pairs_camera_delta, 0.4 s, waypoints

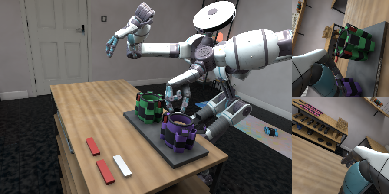R -129 -236 1050, -10 92 39, -94 4 -34, 119, tips 21 -13 152, 30 130 154, 6 130 155. L 128 48 785, -7 97 -21, 99 8 6, 11, tips 22 -37 153, 23 -79 155, 9 -56 79. Camera 463, 10 -92 -39

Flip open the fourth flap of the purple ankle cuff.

R: position x=+0 y=+0 z=+0 | L: position x=-1 y=+6 z=+9 rotation rx=+0.1 ry=+0.1 rz=+0.0 grip=-11 thumb thumb_x=+0 thumb_y=-8 thumb_z=-2 index index_x=+1 index_y=+9 index_z=-2 middle middle_x=+0 middle_y=+0 middle_z=+0
